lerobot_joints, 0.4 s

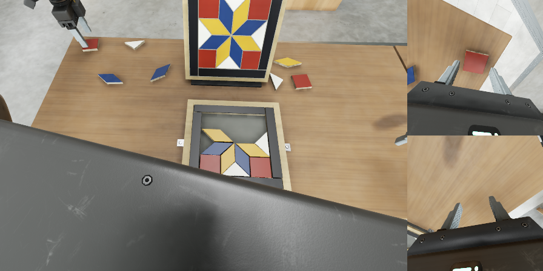R joints 128 70 -127 126 -82 10 -14, 380 -450 89, 0 1 -100, -39 -92 0, 62. L joints 104 43 -133 48 -71 30 27, 588 579 42, 0 0 -100, 93 36 0, 68. Torso joints 680. Base. Head 14 66. Camera 108 15 506, 39 10 -91, 24 -97 0
{"right_j1.pos": 128.1, "right_j2.pos": 69.6, "right_j3.pos": -127.1, "right_j4.pos": 126.3, "right_j5.pos": -81.8, "right_j6.pos": 9.9, "right_j7.pos": -13.8, "right_grip.pos": 56, "left_j1.pos": 103.7, "left_j2.pos": 42.9, "left_j3.pos": -132.6, "left_j4.pos": 47.7, "left_j5.pos": -71.3, "left_j6.pos": 29.6, "left_j7.pos": 27.0, "left_grip.pos": 62, "t1.pos": 679.9, "forward.pos": 0.0, "left.pos": 0.0, "turn_left.pos": 0.0, "pan.pos": 14.1, "tilt.pos": 66.0}

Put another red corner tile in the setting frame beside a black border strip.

{"right_j1.pos": 128.2, "right_j2.pos": 69.6, "right_j3.pos": -127.1, "right_j4.pos": 126.4, "right_j5.pos": -81.8, "right_j6.pos": 9.9, "right_j7.pos": -13.7, "right_grip.pos": 56, "left_j1.pos": 102.8, "left_j2.pos": 44.0, "left_j3.pos": -131.3, "left_j4.pos": 49.2, "left_j5.pos": -70.2, "left_j6.pos": 27.8, "left_j7.pos": 28.4, "left_grip.pos": 62, "t1.pos": 679.9, "forward.pos": 0.0, "left.pos": 0.0, "turn_left.pos": 0.0, "pan.pos": 14.1, "tilt.pos": 66.0}
